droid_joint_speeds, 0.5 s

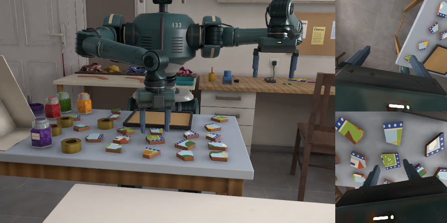R joints 86 6 -96 65 -91 83 -138, 529 3 44, 0 0 -100, -29 96 0, 64. L joints 100 76 -83 107 -83 105 -148, 397 391 202, 0 0 -100, 0 -100 0, 110. Torso joints 356. Base. Camera 1405 65 343, -96 -3 -27, -3 100 2

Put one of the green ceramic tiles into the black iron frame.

[-0.07, -0.02, -0.04, -0.04, -0.04, -0.07, -0.01, 0.41, 0.00, 0.00, 0.00, 0.00, 0.00, 0.00, 0.00, 0.00, 0.000, 0.000, 0.000, 0.000]
